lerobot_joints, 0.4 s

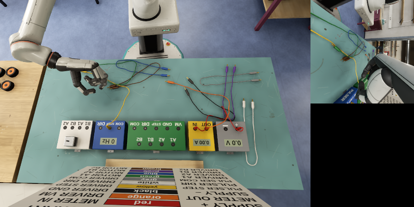R joints 44 35 86 10 108 131, 595 -242 119, 67 28 -69, -48 87 -11, 5, tips 24 48 154, 25 85 157, 9 62 105, -14 57 94, -30 55 84. Torso joints 495. Base. Camera 896 23 774, -32 -2 -95, 7 100 -5
{"j1.pos": 43.7, "j2.pos": 34.5, "j3.pos": 85.5, "j4.pos": 10.3, "j5.pos": 108.0, "j6.pos": 131.2, "grip.pos": 3, "thumb_x.pos": 24.5, "thumb_y.pos": 47.6, "thumb_z.pos": 154.5, "index_x.pos": 25.3, "index_y.pos": 85.4, "index_z.pos": 156.9, "middle_x.pos": 9.2, "middle_y.pos": 61.8, "middle_z.pos": 105.2, "ring_x.pos": -13.8, "ring_y.pos": 56.8, "ring_z.pos": 93.9, "little_x.pos": -30.2, "little_y.pos": 55.3, "little_z.pos": 84.4, "t1.pos": 495.0, "forward.pos": 0.0, "left.pos": 0.0, "turn_left.pos": 0.0}

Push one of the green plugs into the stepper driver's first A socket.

{"j1.pos": 40.6, "j2.pos": 33.1, "j3.pos": 83.2, "j4.pos": -2.6, "j5.pos": 110.0, "j6.pos": 138.0, "grip.pos": 3, "thumb_x.pos": 24.6, "thumb_y.pos": 47.7, "thumb_z.pos": 155.2, "index_x.pos": 25.3, "index_y.pos": 85.4, "index_z.pos": 156.8, "middle_x.pos": 9.1, "middle_y.pos": 61.8, "middle_z.pos": 105.3, "ring_x.pos": -13.8, "ring_y.pos": 56.8, "ring_z.pos": 93.9, "little_x.pos": -29.5, "little_y.pos": 55.4, "little_z.pos": 84.0, "t1.pos": 495.0, "forward.pos": 0.0, "left.pos": 0.1, "turn_left.pos": 0.0}
